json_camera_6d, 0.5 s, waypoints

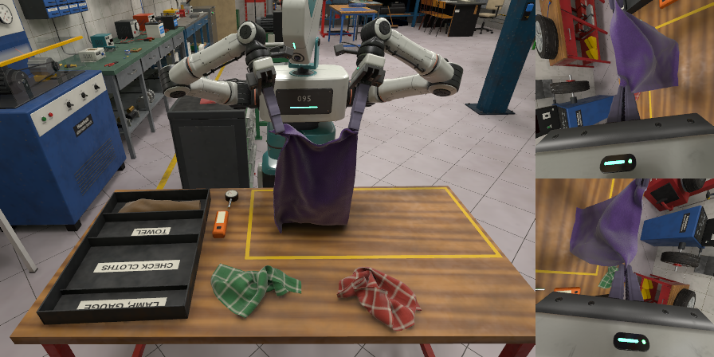R 29 -129 853, 28 96 -6, 4 -7 -100, 5. L 223 -136 851, -24 97 -7, -4 6 100, 3. Base. Camera 1535, -2 -85 -53
{"right": {"position": [0.029, -0.129, 0.853], "rotation": [0.961, -0.272, 0.055, 0.037, -0.072, -0.997], "gripper": 0.005}, "left": {"position": [0.223, -0.136, 0.851], "rotation": [-0.970, -0.243, -0.021, -0.037, 0.062, 0.997], "gripper": 0.003}, "base": [0.000, 0.000, 0.000]}

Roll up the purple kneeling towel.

{"right": {"position": [0.026, -0.159, 0.823], "rotation": [0.963, -0.263, 0.053, -0.003, -0.207, -0.978], "gripper": 0.000}, "left": {"position": [0.223, -0.165, 0.818], "rotation": [-0.970, -0.240, 0.050, 0.001, 0.204, 0.979], "gripper": 0.000}, "base": [0.000, 0.000, 0.000]}
